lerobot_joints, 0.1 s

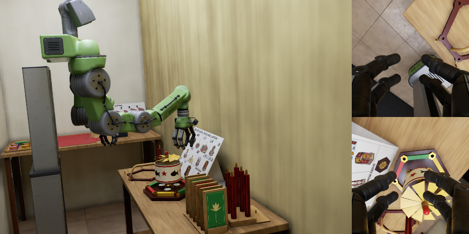R joints -30 18 53 43 120 148 -60, 530 63 254, 0 1 -100, -87 -50 -1, 40, tips 19 -28 147, 18 28 147, -18 28 147, -18 -28 147. L joints 70 -17 81 44 128 137 -167, 223 592 200, -1 -1 -100, 71 -71 0, 30, tips 18 23 147, 18 -23 147, -18 -23 147, -18 23 147. Torso joints 756. Base. Camera -19 -1559 642, 30 94 -14, 95 -31 -6
{"right_j1.pos": -29.8, "right_j2.pos": 17.5, "right_j3.pos": 52.8, "right_j4.pos": 42.9, "right_j5.pos": 120.4, "right_j6.pos": 147.9, "right_j7.pos": -60.1, "right_grip.pos": 32, "right_thumb_x.pos": 18.7, "right_thumb_y.pos": -27.9, "right_thumb_z.pos": 146.8, "right_index_x.pos": 18.4, "right_index_y.pos": 28.4, "right_index_z.pos": 146.8, "right_middle_x.pos": -18.4, "right_middle_y.pos": 28.2, "right_middle_z.pos": 146.6, "right_ring_x.pos": -18.4, "right_ring_y.pos": -28.1, "right_ring_z.pos": 147.1, "left_j1.pos": 70.1, "left_j2.pos": -17.4, "left_j3.pos": 80.8, "left_j4.pos": 43.5, "left_j5.pos": 128.3, "left_j6.pos": 136.7, "left_j7.pos": -166.8, "left_grip.pos": 24, "left_thumb_x.pos": 18.4, "left_thumb_y.pos": 23.1, "left_thumb_z.pos": 146.9, "left_index_x.pos": 18.4, "left_index_y.pos": -22.8, "left_index_z.pos": 146.6, "left_middle_x.pos": -18.4, "left_middle_y.pos": -22.8, "left_middle_z.pos": 146.6, "left_ring_x.pos": -18.4, "left_ring_y.pos": 22.8, "left_ring_z.pos": 146.6, "t1.pos": 755.9, "forward.pos": 0.0, "left.pos": 0.0, "turn_left.pos": 0.0}

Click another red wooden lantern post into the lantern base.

{"right_j1.pos": -24.0, "right_j2.pos": 16.3, "right_j3.pos": 54.4, "right_j4.pos": 42.1, "right_j5.pos": 120.3, "right_j6.pos": 147.4, "right_j7.pos": -64.7, "right_grip.pos": 32, "right_thumb_x.pos": 18.7, "right_thumb_y.pos": -28.6, "right_thumb_z.pos": 146.6, "right_index_x.pos": 18.4, "right_index_y.pos": 28.0, "right_index_z.pos": 146.7, "right_middle_x.pos": -18.4, "right_middle_y.pos": 28.6, "right_middle_z.pos": 146.7, "right_ring_x.pos": -18.4, "right_ring_y.pos": -28.2, "right_ring_z.pos": 147.0, "left_j1.pos": 70.1, "left_j2.pos": -17.4, "left_j3.pos": 80.8, "left_j4.pos": 43.5, "left_j5.pos": 128.3, "left_j6.pos": 136.7, "left_j7.pos": -166.8, "left_grip.pos": 24, "left_thumb_x.pos": 18.4, "left_thumb_y.pos": 23.0, "left_thumb_z.pos": 147.1, "left_index_x.pos": 18.4, "left_index_y.pos": -23.2, "left_index_z.pos": 146.3, "left_middle_x.pos": -18.4, "left_middle_y.pos": -23.2, "left_middle_z.pos": 146.3, "left_ring_x.pos": -18.4, "left_ring_y.pos": 23.2, "left_ring_z.pos": 146.3, "t1.pos": 755.9, "forward.pos": 0.0, "left.pos": -0.2, "turn_left.pos": 0.0}
